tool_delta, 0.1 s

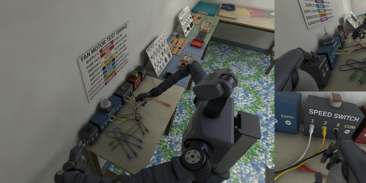R 35 1135 994, -29 91 -30, -71 0 70, 12, tips 17 28 106, 17 66 108, 6 43 74, -10 40 66, -21 39 60. L -283 1014 509, 36 80 48, 13 47 -87, 96, tips 15 12 123, 21 -106 124, 4 -106 125, -13 -107 122, -28 -104 102. Camera 1166, 1 70 71, 100 -1 0

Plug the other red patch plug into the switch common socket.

R507497506500500497499t499500500i500500500m500500500r500500500l501500500 L500500500500500500500
